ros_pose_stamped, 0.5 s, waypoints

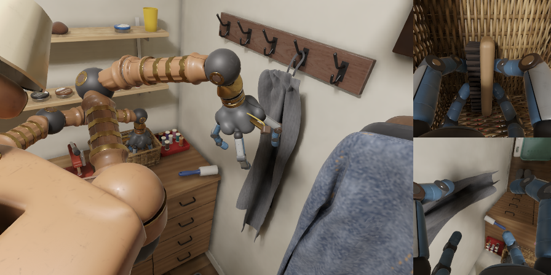R 426 -459 562, 34 -33 -88, 5 94 -34, 131, tips 0 -76 179, 75 0 179, 0 75 179, -76 0 178. L 884 132 39, 10 10 -99, -1 100 10, 54, tips 0 36 178, 37 -4 178, 3 -37 177, -35 2 177. Camera -246 -443 1002, 82 14 -55, 22 -97 9
right_pose: {position: {x: 0.4265, y: -0.4588, z: 0.5624}, orientation: {x: -0.004, y: 0.970, z: -0.172, w: 0.172}}
right_gripper: {position: 0.1313}
right_thumb: {thumb_x: 0.0000, thumb_y: -0.0756, thumb_z: 0.1789}
right_index: {index_x: 0.0753, index_y: 0.0002, index_z: 0.1786}
right_middle: {middle_x: 0.0001, middle_y: 0.0753, middle_z: 0.1788}
right_ring: {ring_x: -0.0764, ring_y: 0.0003, ring_z: 0.1785}
left_pose: {position: {x: 0.8837, y: 0.1319, z: 0.0391}, orientation: {x: -0.001, y: 0.998, z: 0.048, w: 0.051}}
left_gripper: {position: 0.0536}
left_thumb: {thumb_x: 0.0000, thumb_y: 0.0358, thumb_z: 0.1781}
left_index: {index_x: 0.0370, index_y: -0.0043, index_z: 0.1778}
left_middle: {middle_x: 0.0030, middle_y: -0.0374, middle_z: 0.1775}
left_ring: {ring_x: -0.0353, ring_y: 0.0017, ring_z: 0.1773}

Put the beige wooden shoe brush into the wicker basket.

right_gripper: {position: 0.1319}
right_thumb: {thumb_x: 0.0000, thumb_y: -0.0754, thumb_z: 0.1787}
right_index: {index_x: 0.0756, index_y: 0.0003, index_z: 0.1786}
right_middle: {middle_x: 0.0000, middle_y: 0.0758, middle_z: 0.1787}
right_ring: {ring_x: -0.0767, ring_y: 0.0003, ring_z: 0.1783}
left_pose: {position: {x: 0.8808, y: 0.1288, z: 0.0657}, orientation: {x: -0.001, y: 0.998, z: 0.048, w: 0.051}}
left_gripper: {position: 0.0659}
left_thumb: {thumb_x: 0.0000, thumb_y: 0.0444, thumb_z: 0.1785}
left_index: {index_x: 0.0450, index_y: -0.0024, index_z: 0.1782}
left_middle: {middle_x: 0.0015, middle_y: -0.0447, middle_z: 0.1778}
left_ring: {ring_x: -0.0430, ring_y: 0.0015, ring_z: 0.1776}
